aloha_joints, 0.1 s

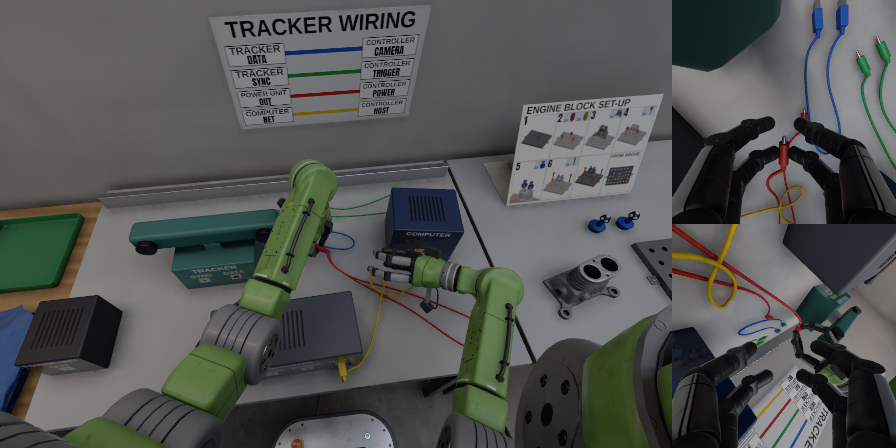R joints 30 -35 52 69 99 -101 -107, 469 -158 979, 54 75 -38, -45 64 63, 59, tips 18 -37 147, 18 38 147, -18 22 146, -18 -21 146. L joints -25 16 29 59 39 -125 -147, 552 4 947, 8 5 -100, 82 -57 3, 20, tips 18 18 146, 18 -18 147, -18 -11 145, -18 12 145. Torso joints 832. Base. Head -6 55. Camera 105 -9 1668, 57 -6 -82, -11 -99 0
[-0.429, 0.274, 0.512, 1.021, 0.684, -2.186, -2.571, 0.16, 0.018, 0.018, 0.146, 0.018, -0.018, 0.147, -0.018, -0.011, 0.145, -0.018, 0.012, 0.145, 0.531, -0.604, 0.908, 1.208, 1.727, -1.759, -1.874, 0.47, 0.018, -0.037, 0.147, 0.018, 0.038, 0.147, -0.018, 0.022, 0.146, -0.018, -0.021, 0.146, 0.832, 0.000, 0.000, 0.000, -0.106, 0.958]

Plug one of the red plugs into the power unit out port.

[-0.415, 0.195, 0.730, 1.010, 0.864, -2.390, -2.140, 0.16, 0.018, 0.018, 0.146, 0.018, -0.017, 0.147, -0.018, 0.000, 0.139, -0.018, 0.002, 0.140, 0.530, -0.605, 0.908, 1.208, 1.726, -1.758, -1.874, 0.47, 0.018, -0.037, 0.147, 0.018, 0.038, 0.147, -0.018, 0.021, 0.145, -0.018, -0.022, 0.146, 0.832, 0.000, 0.000, 0.000, -0.106, 0.957]
